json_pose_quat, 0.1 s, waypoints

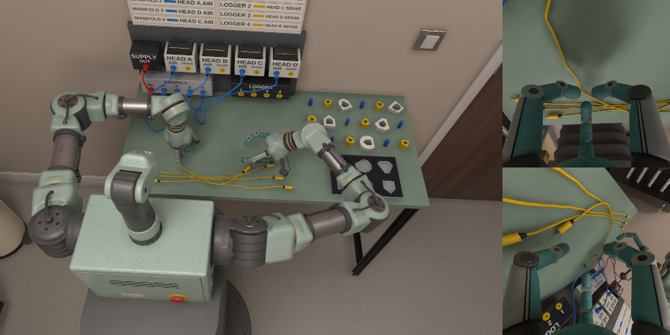R 446 -220 943, 8 76 -64, 7 64 77, 59, tips 0 -38 147, 32 19 146, -32 19 146. L 460 15 905, 0 0 -100, 47 -89 0, 19, tips 0 17 133, 15 -9 132, -15 -9 132. Base. Camera -296 -199 2035, 53 -2 -85, 4 -100 5
{"right": {"position": [0.446, -0.220, 0.943], "rotation": [0.022, 0.050, 0.905, 0.423], "gripper": 0.059, "thumb": [0.000, -0.038, 0.147], "index": [0.032, 0.019, 0.146], "middle": [-0.032, 0.019, 0.146]}, "left": {"position": [0.460, 0.015, 0.905], "rotation": [0.000, -0.971, -0.240, 0.001], "gripper": 0.019, "thumb": [0.000, 0.017, 0.133], "index": [0.015, -0.009, 0.132], "middle": [-0.015, -0.009, 0.132]}, "base": [0.000, 0.000, 0.000]}

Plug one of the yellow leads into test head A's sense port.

{"right": {"position": [0.445, -0.220, 0.943], "rotation": [0.022, 0.049, 0.907, 0.418], "gripper": 0.058, "thumb": [0.000, -0.038, 0.146]}, "left": {"position": [0.457, 0.031, 0.905], "rotation": [0.001, -0.985, -0.174, 0.002], "index": [0.014, -0.008, 0.132], "middle": [-0.014, -0.008, 0.132]}}
